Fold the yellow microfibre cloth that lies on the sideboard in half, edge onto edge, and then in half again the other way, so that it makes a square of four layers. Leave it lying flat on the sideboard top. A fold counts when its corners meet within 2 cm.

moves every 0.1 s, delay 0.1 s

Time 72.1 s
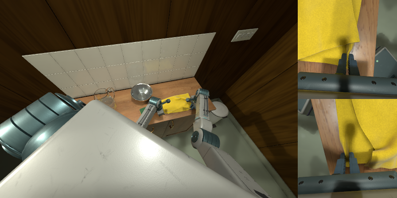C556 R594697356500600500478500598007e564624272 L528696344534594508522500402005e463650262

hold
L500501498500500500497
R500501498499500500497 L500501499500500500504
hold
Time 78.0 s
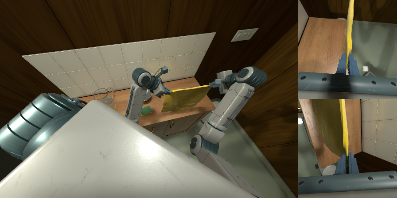C556 R594615352488583555482444581006e562629265 L529615338570570515521500402005e464649282

hold
hold
hold
hold
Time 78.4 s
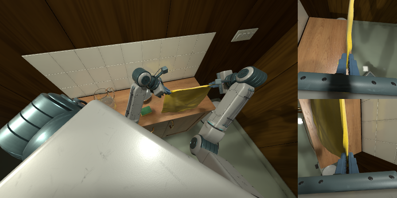C556 R594615352488583555482444581006e562629265 L529615338570570515521500402005e464649282

hold
hold
hold
hold
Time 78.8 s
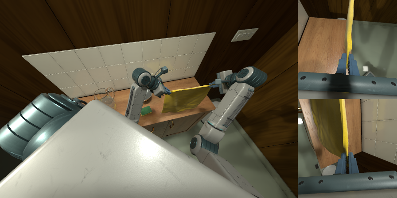C556 R594615352488583555482444581006e562629265 L529615338570570515521500402005e464649282

hold
hold
hold
hold
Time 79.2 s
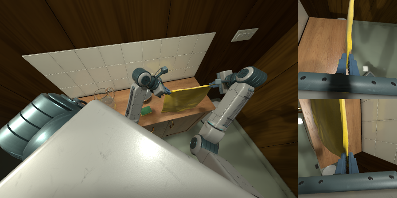C556 R594615352488583555482444581006e562629265 L529615338570570515521500402005e464649282

hold
hold
hold
hold
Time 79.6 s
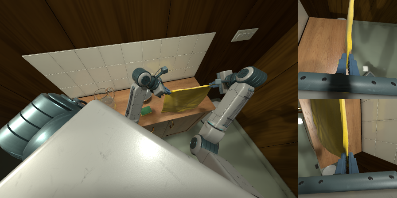C556 R594615352488583555482444581006e562629265 L529615338570570515521500402005e464649282

hold
hold
hold
hold
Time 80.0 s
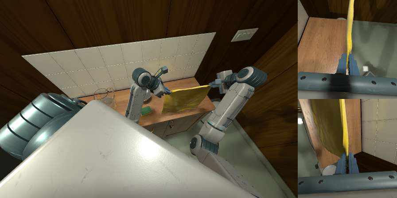C556 R594615352488583555482444581006e562629265 L529615338570570515521500402005e464649282

hold
hold
hold
hold
